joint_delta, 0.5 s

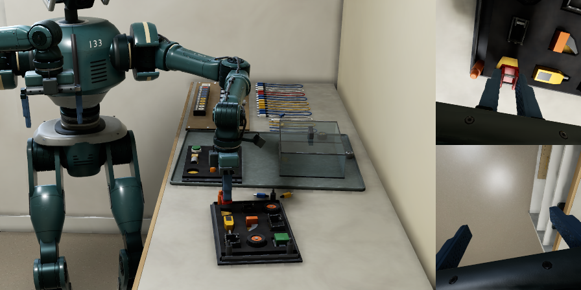R joints 111 22 -92 87 -71 97 -114, 465 -64 269, 0 0 -100, 0 100 0, 110. L joints 83 46 -87 68 86 -86 -77, 564 346 73, 1 -1 -100, 99 -16 1, 21. Torso joints 355. Base. Camera 1950 -13 772, -90 22 -37, 23 97 0

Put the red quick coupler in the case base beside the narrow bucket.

R500500500501500500500500 L477491498485493519486480
